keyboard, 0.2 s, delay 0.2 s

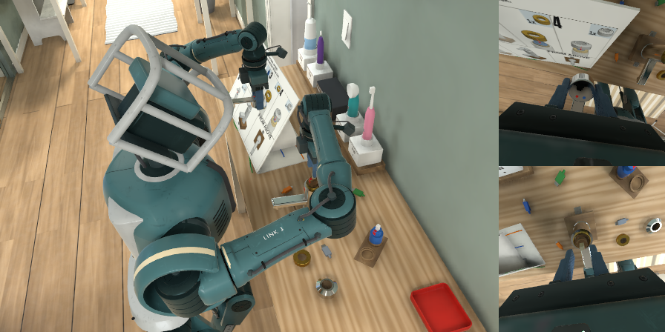R 100 868 828, -1 100 0, 23 0 -97, 30. L -44 798 1052, -1 100 0, 22 0 -98, 44. Base. Camera 1062, -6 71 70, 100 9 0

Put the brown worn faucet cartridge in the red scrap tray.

L> x10
